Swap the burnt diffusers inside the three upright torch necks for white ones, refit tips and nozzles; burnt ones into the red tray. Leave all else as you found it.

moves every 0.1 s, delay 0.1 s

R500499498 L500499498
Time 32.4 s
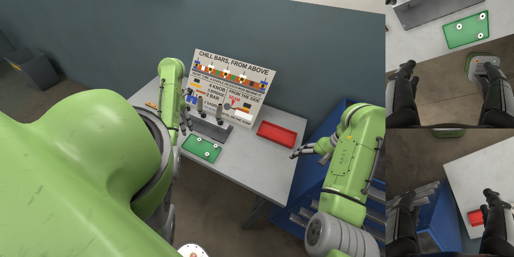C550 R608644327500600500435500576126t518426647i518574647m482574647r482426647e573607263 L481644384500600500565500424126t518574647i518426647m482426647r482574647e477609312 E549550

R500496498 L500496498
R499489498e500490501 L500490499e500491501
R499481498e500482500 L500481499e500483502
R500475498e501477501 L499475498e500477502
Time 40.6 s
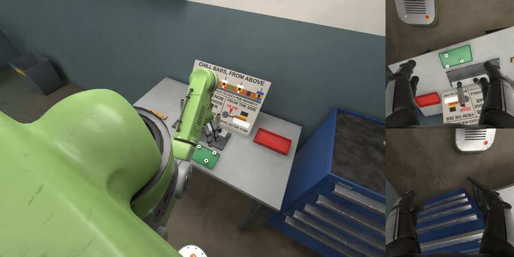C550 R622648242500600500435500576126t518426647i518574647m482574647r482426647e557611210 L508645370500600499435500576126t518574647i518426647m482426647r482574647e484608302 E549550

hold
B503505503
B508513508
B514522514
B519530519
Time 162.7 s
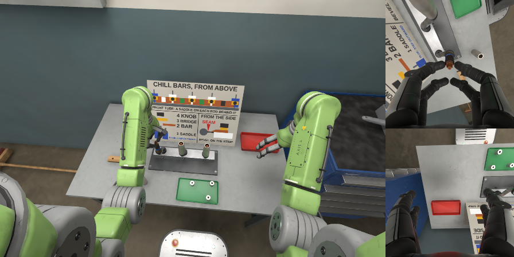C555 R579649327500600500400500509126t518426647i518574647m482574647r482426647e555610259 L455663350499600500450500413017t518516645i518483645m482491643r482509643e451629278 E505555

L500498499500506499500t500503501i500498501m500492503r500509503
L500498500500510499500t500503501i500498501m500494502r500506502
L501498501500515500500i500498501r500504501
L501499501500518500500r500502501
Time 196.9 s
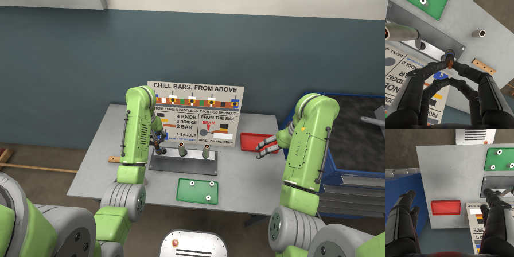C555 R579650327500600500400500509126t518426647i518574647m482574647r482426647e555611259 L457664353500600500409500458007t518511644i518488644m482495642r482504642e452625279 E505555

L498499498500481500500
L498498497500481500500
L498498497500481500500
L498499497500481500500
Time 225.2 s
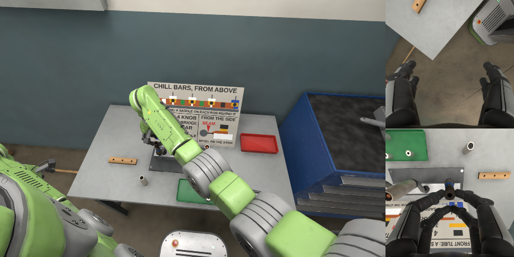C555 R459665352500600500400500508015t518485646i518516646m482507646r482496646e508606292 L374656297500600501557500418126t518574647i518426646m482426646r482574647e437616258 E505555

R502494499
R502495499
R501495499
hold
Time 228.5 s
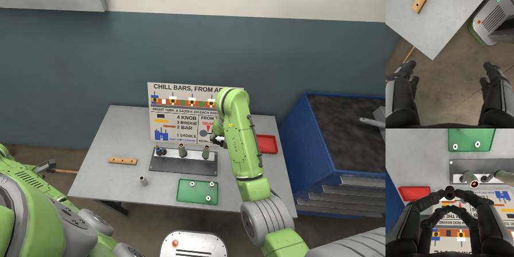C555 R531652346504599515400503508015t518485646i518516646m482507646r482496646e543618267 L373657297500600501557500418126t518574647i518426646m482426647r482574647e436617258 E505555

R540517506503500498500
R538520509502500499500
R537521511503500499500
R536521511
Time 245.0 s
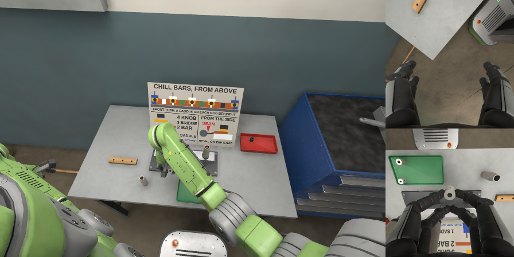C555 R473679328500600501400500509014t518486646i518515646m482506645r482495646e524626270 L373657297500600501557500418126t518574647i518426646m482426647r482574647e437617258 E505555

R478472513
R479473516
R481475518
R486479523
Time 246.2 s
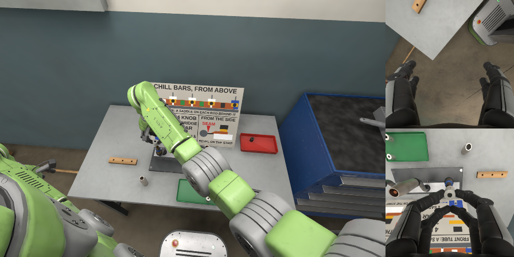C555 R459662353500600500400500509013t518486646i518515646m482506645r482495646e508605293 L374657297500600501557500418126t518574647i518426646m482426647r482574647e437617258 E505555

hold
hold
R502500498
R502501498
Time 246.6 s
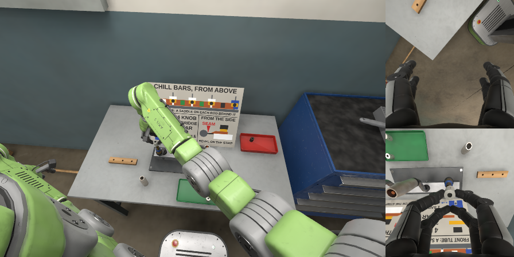C555 R459663353499600500400499509013t518486646i518515646m482506645r482495646e508606293 L374657297500600501557500418126t518574647i518426646m482426647r482574647e437617258 E505555

R502502498
R502502497
R502503497
R501503498
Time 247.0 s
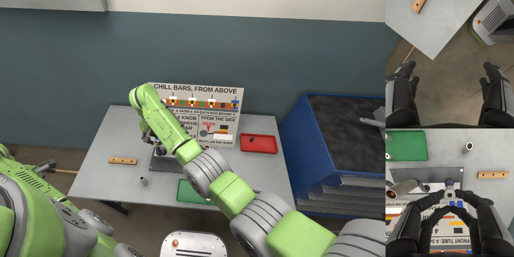C555 R459664352499600501400499509013t518486646i518515646m482506645r482495646e508607292 L374657297500600501557500418126t518574647i518426646m482426647r482574647e437617258 E505555

R501503499
R502502499
R502502499
R501502499
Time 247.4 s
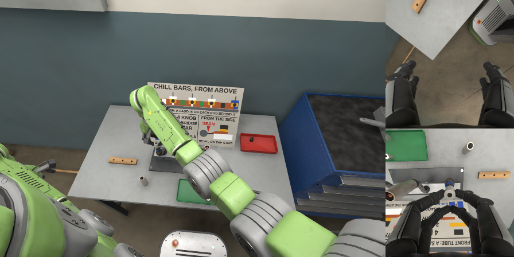C555 R460666352499600501400499509013t518486646i518515646m482506645r482495646e508607292 L374657297500600501557500418126t518574647i518426646m482426647r482574647e437617258 E505555

R501502498
R501502498
R501502498
R501502499
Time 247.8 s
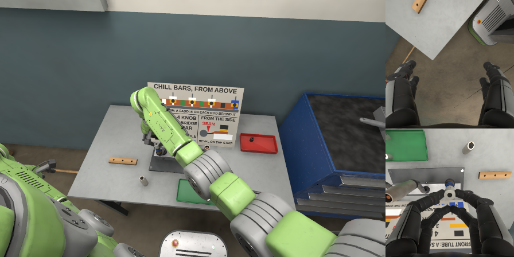C555 R460667352499600500400499509013t518486646i518515646m482506645r482495646e508608292 L374657297500600501557500418126t518574647i518426646m482426647r482574647e437617258 E505555

hold
R501501499
R501502499
R501502499
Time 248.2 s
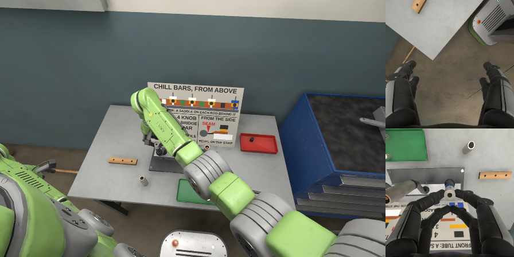C555 R460668352499600500400499509013t518486646i518515646m482506645r482495646e508608292 L374657297500600501557500418126t518574647i518426646m482426647r482574647e437617258 E505555

R501502498
R501502498
R501502498
R501502499
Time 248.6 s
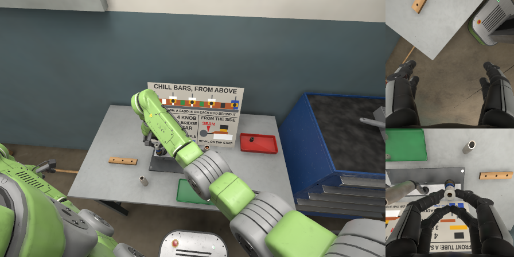C555 R460669352499600501400499509013t518486646i518515646m482506645r482495646e508608292 L374657297500600501557500418126t518574647i518426646m482426647r482574647e437617258 E505555

R501502499
R501501498
R501501498
R501502499
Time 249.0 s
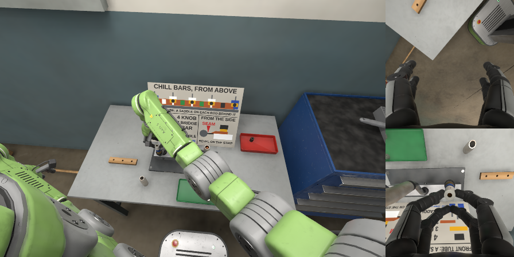C555 R460670352499600501400499509013t518486646i518515646m482506645r482495646e508609292 L374657297500600501557500418126t518574647i518426646m482426647r482574647e437617258 E505555

R501503499
R501502499
R502502499
R502502499
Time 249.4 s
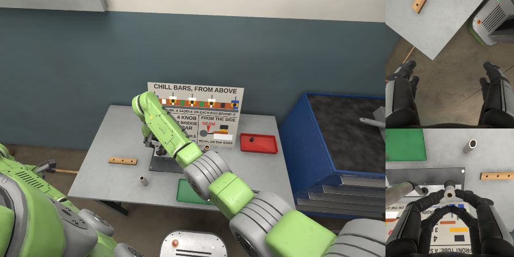C555 R460672352499600500400499509013t518486646i518515646m482506645r482495646e508609292 L374657297500600501557500418126t518574647i518426646m482426647r482574647e437617258 E505555

R501502499
R501503499
R501499499
hold
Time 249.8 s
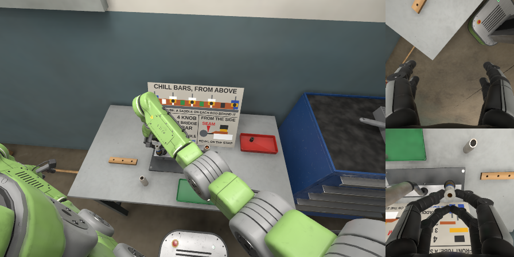C555 R460672353499600501400499509013t518486646i518515646m482506645r482495646e508609292 L374657297500600501557500418126t518574647i518426646m482426647r482574647e437617258 E505555

hold
hold
hold
hold
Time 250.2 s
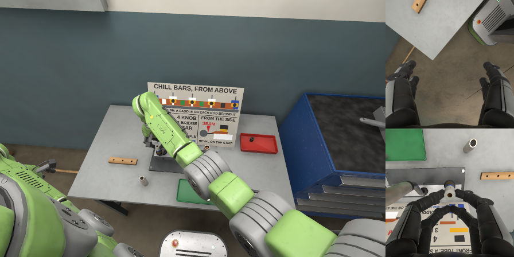C555 R460672352499600500400499509013t518486646i518515646m482506645r482495646e508609292 L374657297500600501557500418126t518574647i518426646m482426647r482574647e437617258 E505555

Rt500509496i500487495m500489495r500512494
Rt500503499i500495499m500496498r500505498
Rt500499500i500501500m500501500r500499500
Rt500499500i500501500m500501500
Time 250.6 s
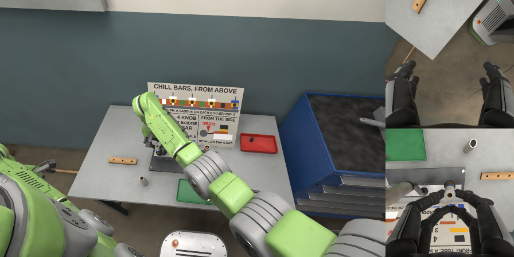C555 R460672352499600500400499509014t518486646i518516646m482507646r482495646e508609292 L374657297500600501557500418126t518574647i518426646m482426647r482574647e437617258 E505555

Rt500498500i500501500m500501500r500498500
Rt500498500i500502500m500502500r500498500
Rt500495500i500505500m500506500r500494500
Rt500490500i500511500m500515500r500483500
Rt500493500i500508500m500514501
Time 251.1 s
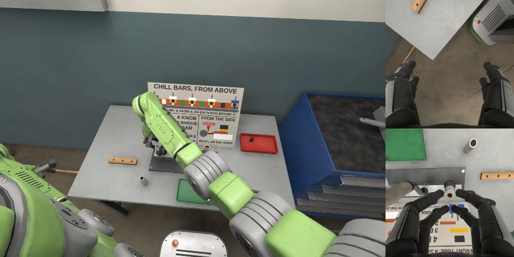C555 R460672352499600500400499509024t518480647i518520646m482512646r482490646e508609292 L374657297500600501557500418126t518574647i518426646m482426647r482574647e437617258 E505555

R501499498i500504500
Ri500499500m500505500r500495500
hold
hold
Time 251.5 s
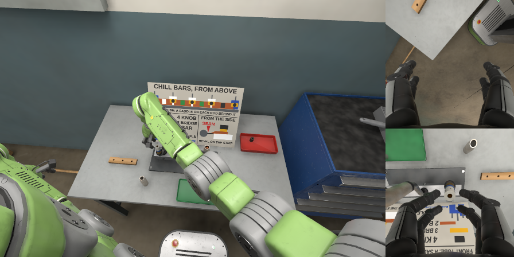C555 R460672352499600501400499509035t518475647i518525647m482524646r482476646e508609292 L374657297500600501557500418126t518574647i518426646m482426647r482574647e437617258 E505555

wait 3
R501497499t500497500i500503500m500503500r500496500
R501495499 L501499499500501500500
R501492499 L502499499500502500500
R501490498 L502499500500503500500
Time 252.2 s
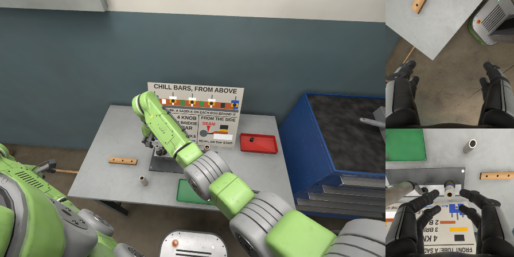C555 R460671352499600501400499509039t518472647i518527647m482527646r482472646e508609292 L374657297500600500557500418126t518574647i518426646m482426647r482574647e437617258 E505555

R501486498 L503499500500504500500
R501483499 L503499501500505500500t500499501i500502501m500501501r500499501
R502479499 L503500501500506500500t500499500i500501500m500501500r500499500
R503476499 L503500501501507500500t500498500i500502500m500502500r500498500
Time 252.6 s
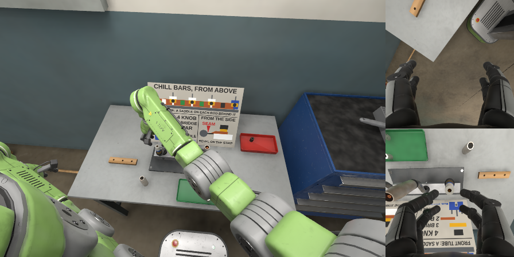C555 R460665352499600501400499509040t518472647i518528647m482528646r482472646e508608292 L374657298500600500551500414126t518573647i518427647m482427647r482573647e437616258 E505555

R506473498 L504500501501508500500t500494502i500509503m500509503r500491503
R511472497 L505500502500509500500t500499500i500501500m500501500r500499500
R521478496 L505499502500510500500t500496501i500507502m500507502r500494502
R531485495 L504499501500511501500t500489502i500518503m500517503r500483503
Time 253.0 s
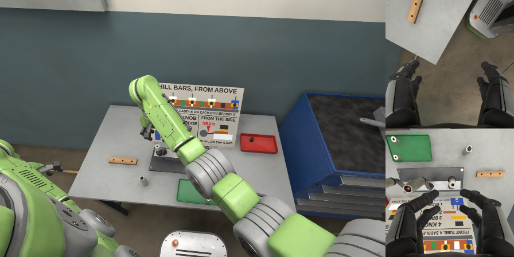C555 R463653352499600501400499509040t518472647i518528647m482528646r482472646e510605291 L376658299501600501539500408122t518570648i518432648m482431648r482568648e438616258 E505555

R537492495500500499500 L505500502500512501500t500500499i500500499m500499500r500501500
R539498495 L506501503500513500500t500492501i500511501m500511501r500489501
R540500495 L507501504500515500500t500505497i500490496m500491496r500509496
R540500494 L507501504500516500500t500497500i500504500m500503500r500498500
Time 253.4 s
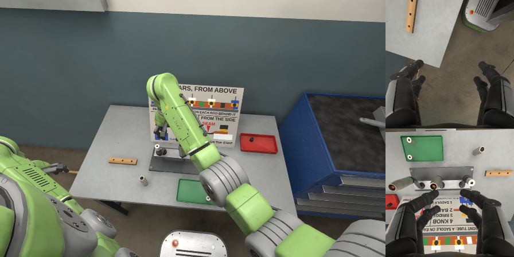C555 R478651350499600502400499509040t518472647i518528647m482528646r482472646e518608288 L377658300500600500521500402104t518562649i518442649m482441650r482559650e439616258 E505555

R539500494 L507501503500516500500t500505498i500492498m500492497r500508497
R539501494 L507501503501517500500t500501499i500496499m500497498r500503498
R539501495 L508500504501518500500
R539501495 L509500504500518500500t500498500i500500499m500500499
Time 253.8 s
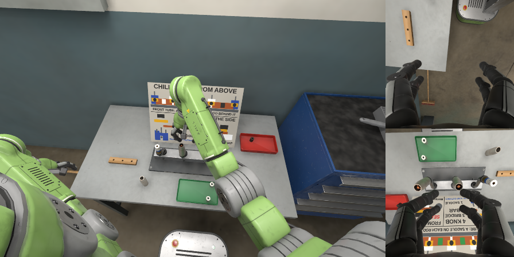C555 R495651348499600502400499509040t518472647i518528647m482528646r482472646e527611282 L380659303500600501496501400114t518566647i518436647m482436647r482565647e440615257 E505555

R539500495 L508500504500519500500t500496500i500501500m500502500r500499500
R539500494 L507501504500519500500t500490501i500510502m500511502r500489502
R539500494 L508501504500519500500t500498500i500502500m500502500r500497500
R539500494 L509501505500519500500t500492502i500514502m500514502r500487502
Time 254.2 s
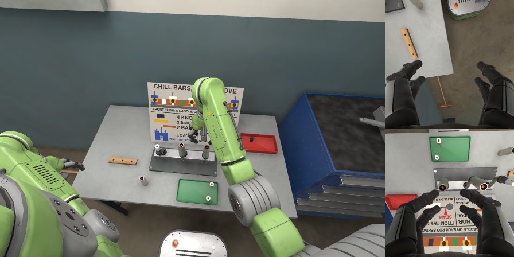C555 R511651346499600501400499509040t518472647i518528647m482528646r482472646e535613277 L383659305501600500467500406103t518559647i518440648m482441648r482560648e441615257 E505555

R539499495 L508501505500519500500t500503500i500497499m500498499r500502499
R539499496 L507501504500519500500t500498500i500504500m500506500r500495500
R539499496 L507501504500519500500t500486500i500522499m500522499r500477499
R538500495 L507501504501519500500t500498499i500500499m500499499r500500499
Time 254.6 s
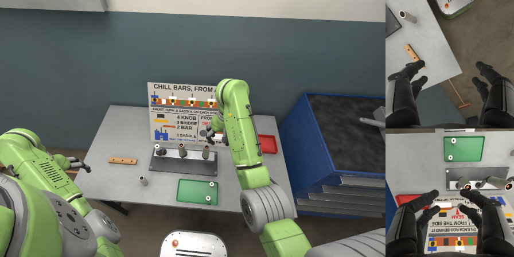C555 R528651344499600501400499509040t518472647i518528647m482528646r482472646e542613273 L386660307501600500441500419096t518557648i518445648m482447648r482555648e442614257 E505555

R538501494 L507500505501519500500t500496499i500504499m500503499r500496499
R539501493 L508500505500519500500t500505499i500490499m500489499r500510499
R539501493 L508501504500519500500t500503499i500494499m500493499r500506499
R538502492 L507501504500519500500t500502499i500496499m500495499r500505499
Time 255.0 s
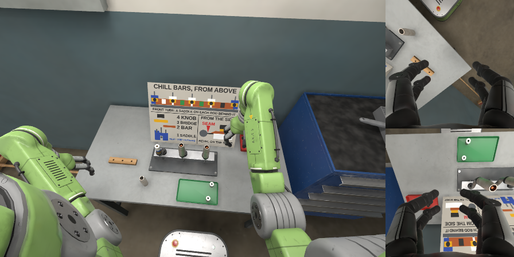C555 R545651342499600501400499509040t518472647i518528647m482528646r482472646e547613269 L390661310501600500420500440088t518553647i518449648m482449647r482551647e443613257 E505555

R538502491 L507500505500519500500
R536502491e508489491 L508500505500519500500t500498500i500501500m500502500r500498500e500511502
R533502492 L508501505501519500500i500502500
R530501492 L507501505501518500500t500497500m500503500r500497500
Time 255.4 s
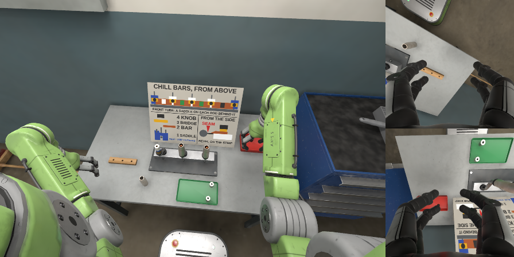C555 R561652339499600501400499509040t518472647i518528647m482528646r482472646e551611266 L393661313500600500406500466090t518553646i518447647m482447647r482553647e443614257 E505555

R528500492 L507502504500519500500t500495500i500505500m500506500r500495500e501502501
R525500493500499499500 L508502504500519500500t500486500i500518500m500519500r500482500e500505501
R522500494 L507501504500519500500t500498500i500502500m500502500r500498500e500504501
R519499495 L506500504500519500500t500492500i500514499m500514499r500486499e500502502
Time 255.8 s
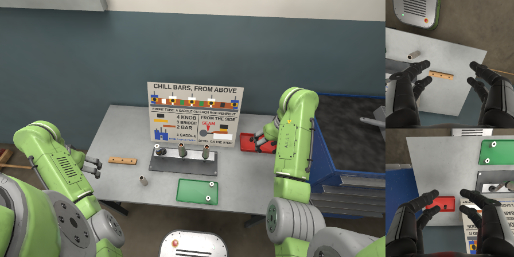C555 R572652336499600501400499508040t518472647i518528647m482528646r482472646e554609264 L396661315500600500400500494070t518543646i518457647m482458647r482542647e444616257 E505555

R515499496 L507501504500519500500t500504500i500495500m500494500r500505500e500500501
R511499496 L507501504500519500500i500497500m500496500r500503500e501500501
R507499497 L507501505500519500500t500501500i500496500m500496500r500504500
R504499498 L507501505500518500500r500501500
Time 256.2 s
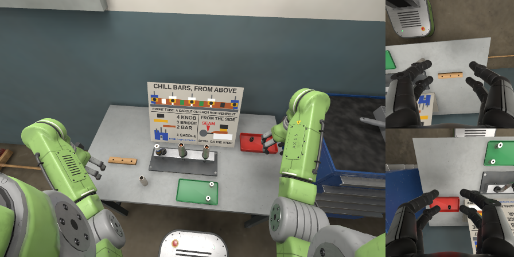C555 R578652334500600501400500508040t518472647i518528647m482528646r482472646e556609264 L399662317500600499403500523074t518546647i518456647m482456647r482544647e444616257 E505555

L508501505500518499500m500501500
L508501505501519499500t500498500i500502500m500502500r500498500
R500500499 L507502505501519500500t500494499i500508499m500508499r500492499
L507502505500519500500t500498500i500502500m500502500r500498500
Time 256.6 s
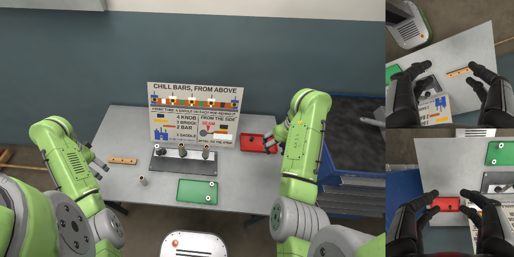C555 R579652334500600501400500508040t518472647i518528647m482528646r482472646e556609264 L402663320501600499413501550070t518543646i518457647m482458647r482543647e444615258 E505555

L507501504500519500500t500494500i500507500m500508500r500493500
Re500499500 L507501505501519500500t500500501i500501500m500501500r500499500e501503501
L507501505501519500500t500496500i500506500m500506500r500493500e500502502
L507500505500519500500t500499500i500501500m500501500r500499500e500500502
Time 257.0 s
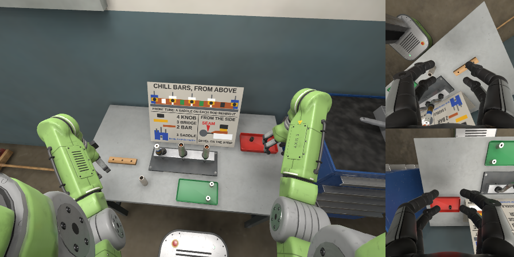C555 R579651334500600501400500508040t518472647i518528647m482528646r482472646e556608264 L405663322500600499432500573060t518538647i518463647m482464646r482537647e445615258 E505555

L507501504500519500500i500499500m500499500r500501500
L506501504500519500500t500498500i500499500m500499500r500501500
L506501504500519500500i500501500
L507501505500519500500t500498500i500503500m500502500r500498500
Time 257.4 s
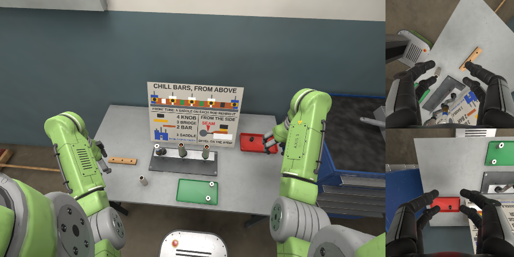C555 R579652334500600501400500508040t518472647i518528647m482528646r482472646e556608263 L408664325500600499456501590056t518536647i518464647m482464646r482536647e445615259 E505555

L508501504501518500500t500496499i500506499m500506499r500494499
L507500504501517500500t500489498i500516497m500517497r500483497
L507501504500517500500t500498500i500503500m500502500r500497500
L506500504500516500500t500492499i500512498m500511498r500489498
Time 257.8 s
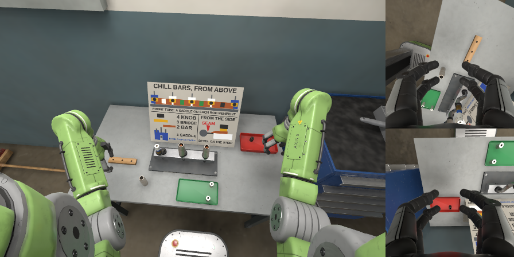C555 R579652334500600501400500508040t518472647i518528647m482528646r482472646e556608264 L411665327499600499482501598039t518528645i518474645m482474645r482526645e445614259 E505555

L505500503500514500500t500503502i500494502m500494502r500506502
L505500503500513500500t500502501i500495501m500496501r500504501
L504500503501512499500
L504500503501512499500t500501500i500498500
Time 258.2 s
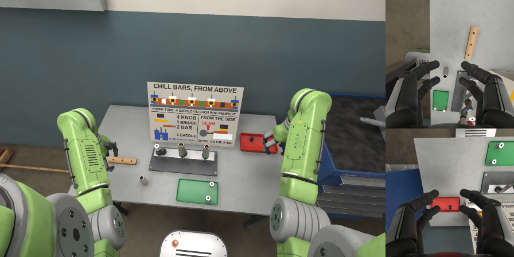C555 R579652334500600501400500508040t518472647i518528647m482528646r482472646e556608263 L414665329499600499503501600043t518530647i518471646m482471646r482529646e445613260 E505555

L503500502500511500500
L503500502500509500500t500499500i500501500m500501500r500499500
L503501501500508500500t500495499i500507499m500506499r500493499
L503501501500507500500t500498500i500501500m500501500r500499500
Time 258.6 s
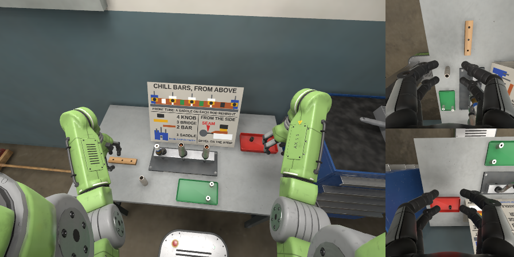C555 R579652334500600501400500508040t518472647i518528647m482528646r482472646e556608263 L415665330500600499519501598043t518530647i518471646m482471646r482529646e445613260 E505555

L503500501500506500500
L502499501501506500500m500498501
L502499500501505500500t500501500
L502500499500503500500
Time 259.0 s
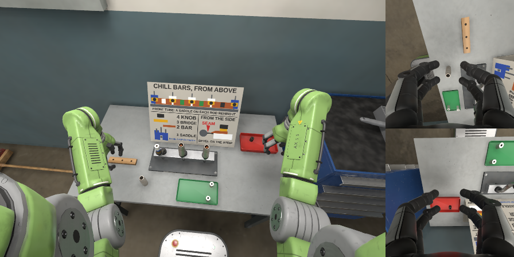C555 R579652334500600501400500508040t518472647i518528647m482528646r482472646e556608263 L416666331500600500528500596040t518528647i518472646m482472646r482528646e445613260 E505555

L501500499500502500500
L500500500m500501500
hold
hold
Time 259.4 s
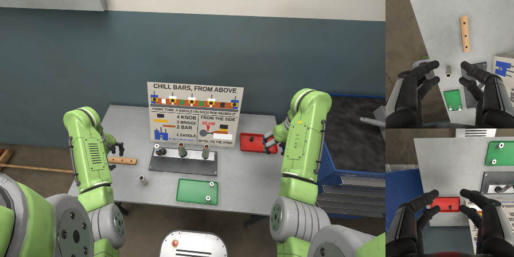C555 R579652334500600501400500508040t518472647i518528647m482528646r482472646e556608263 L416666331500600500531500595041t518528647i518472646m482472647r482528646e445613260 E505555

hold
hold
hold
R499500499
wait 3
B497502500
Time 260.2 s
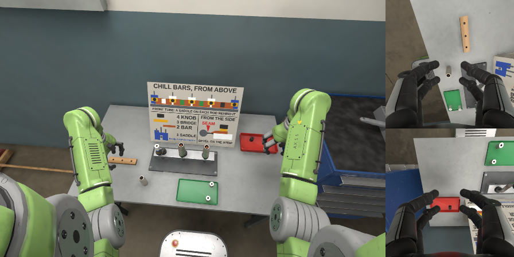C555 R579652334500600501400500508040t518472647i518528647m482528646r482472646e556609263 L416666331500600500531500595041t518528647i518472646m482472647r482528646e445613260 E505555

B490506500
B480513500
B469520500
B460525499
